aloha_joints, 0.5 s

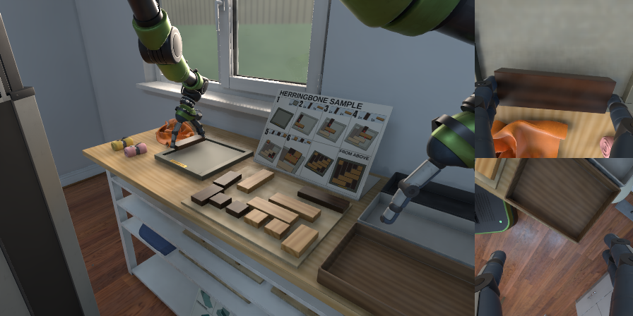R joints -13 61 13 9 -112 14, 658 -68 1015, 0 0 -100, 100 0 0, 126, tips 0 -75 146, 12 74 147, -12 74 147. L joints 83 30 38 -20 -103 -29, 103 691 833, 0 0 -100, -61 -79 0, 126, tips 0 80 142, 12 -78 145, -12 -78 145. Torso joints 782. Base. Camera 384 -430 1269, -6 91 -42, 100 6 -1
[1.451, 0.532, 0.658, -0.344, -1.794, -0.510, 1.00, 0.000, 0.080, 0.142, 0.012, -0.078, 0.145, -0.012, -0.078, 0.145, -0.228, 1.056, 0.230, 0.158, -1.963, 0.237, 1.00, 0.000, -0.075, 0.146, 0.012, 0.074, 0.147, -0.012, 0.074, 0.147, 0.782, 0.000, 0.000, 0.000]

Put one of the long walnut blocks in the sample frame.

[1.451, 0.517, 0.697, -0.345, -1.814, -0.518, 0.99, 0.000, 0.064, 0.148, 0.012, -0.065, 0.149, -0.012, -0.065, 0.149, -0.227, 1.058, 0.238, 0.159, -1.977, 0.238, 1.00, 0.000, -0.075, 0.146, 0.012, 0.074, 0.147, -0.012, 0.074, 0.147, 0.771, 0.000, 0.000, 0.000]
